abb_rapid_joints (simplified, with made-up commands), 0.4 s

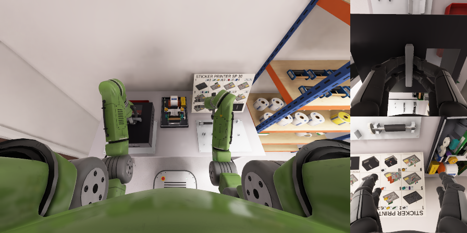R joints 2 -15 38 103 144 114 51, 543 -205 206, 55 0 -84, -1 100 0, 126, tips 18 -74 147, 18 74 147, -18 74 147, -18 -74 147. L joints 9 -36 89 61 116 153 -73, 431 254 206, 0 0 -100, 100 0 0, 9, tips 18 13 146, 18 -12 146, -18 -11 146, -18 14 146. Torso joints 834. Base. Head 0 60. Camera 102 1 814, 50 0 -87, 0 -100 0
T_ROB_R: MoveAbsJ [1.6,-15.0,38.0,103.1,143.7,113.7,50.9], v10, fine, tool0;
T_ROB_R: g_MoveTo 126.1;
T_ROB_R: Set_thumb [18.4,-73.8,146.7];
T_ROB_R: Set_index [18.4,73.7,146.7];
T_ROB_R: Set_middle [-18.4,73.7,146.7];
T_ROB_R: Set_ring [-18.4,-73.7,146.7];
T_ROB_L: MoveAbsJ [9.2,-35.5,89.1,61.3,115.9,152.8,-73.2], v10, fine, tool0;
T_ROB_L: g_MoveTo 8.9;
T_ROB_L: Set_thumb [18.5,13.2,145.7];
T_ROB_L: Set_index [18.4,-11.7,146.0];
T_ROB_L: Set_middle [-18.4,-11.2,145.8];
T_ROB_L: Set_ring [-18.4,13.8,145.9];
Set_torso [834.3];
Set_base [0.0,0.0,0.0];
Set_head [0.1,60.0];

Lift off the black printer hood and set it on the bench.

T_ROB_R: MoveAbsJ [1.6,-14.9,37.9,103.0,143.7,113.6,50.9], v10, fine, tool0;
T_ROB_R: Set_index [18.4,73.6,146.7];
T_ROB_R: Set_middle [-18.4,73.6,146.7];
T_ROB_L: MoveAbsJ [9.9,-35.9,79.6,68.4,121.1,146.5,-68.7], v100, fine, tool0;
T_ROB_L: g_MoveTo 0.1;
T_ROB_L: Set_thumb [18.4,-16.3,128.2];
T_ROB_L: Set_index [18.4,32.1,113.1];
T_ROB_L: Set_middle [-18.4,31.5,114.2];
T_ROB_L: Set_ring [-18.4,-28.3,117.4];
Set_base [-0.2,0.0,0.0];
